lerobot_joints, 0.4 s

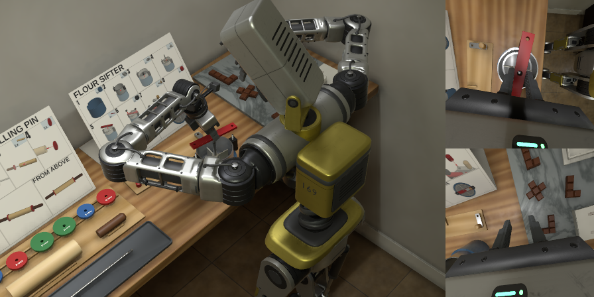R joints 84 60 -80 116 -107 86 59, 465 -251 190, 34 -3 -94, -7 -100 0, 36. L joints 91 34 -88 116 -82 74 -20, 353 21 188, -6 -32 -94, -98 20 0, 23. Torso joints 476. Base. Camera -673 900 1475, 53 -47 -71, -71 -71 -6
{"right_j1.pos": 84.5, "right_j2.pos": 60.0, "right_j3.pos": -79.9, "right_j4.pos": 115.7, "right_j5.pos": -107.5, "right_j6.pos": 85.9, "right_j7.pos": 59.5, "right_grip.pos": 33, "left_j1.pos": 91.0, "left_j2.pos": 33.8, "left_j3.pos": -87.9, "left_j4.pos": 116.2, "left_j5.pos": -81.8, "left_j6.pos": 73.7, "left_j7.pos": -19.7, "left_grip.pos": 21, "t1.pos": 475.8, "forward.pos": 0.0, "left.pos": 0.0, "turn_left.pos": 0.0}

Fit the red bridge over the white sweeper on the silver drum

{"right_j1.pos": 84.5, "right_j2.pos": 60.0, "right_j3.pos": -79.9, "right_j4.pos": 115.7, "right_j5.pos": -107.5, "right_j6.pos": 85.9, "right_j7.pos": 59.5, "right_grip.pos": 33, "left_j1.pos": 89.6, "left_j2.pos": 34.0, "left_j3.pos": -89.1, "left_j4.pos": 116.5, "left_j5.pos": -84.1, "left_j6.pos": 72.4, "left_j7.pos": -18.5, "left_grip.pos": 0, "t1.pos": 475.8, "forward.pos": 0.0, "left.pos": 0.0, "turn_left.pos": 0.0}
